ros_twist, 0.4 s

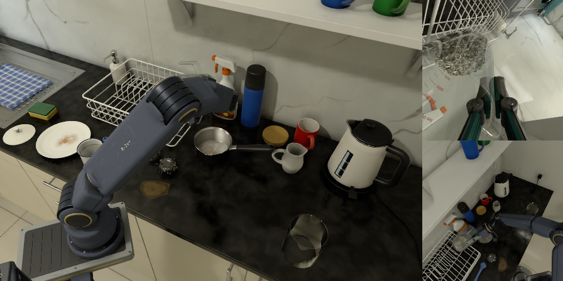R 444 361 1113, -26 89 -36, -82 -1 57, 3. Camera 257 -434 1700, 23 66 -72, 95 -32 1

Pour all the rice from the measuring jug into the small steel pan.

twist: {linear: {x: 0.023, y: -0.063, z: -0.065}, angular: {x: 0.67, y: 0.24, z: -0.01}}
gripper: {position: 0.000}
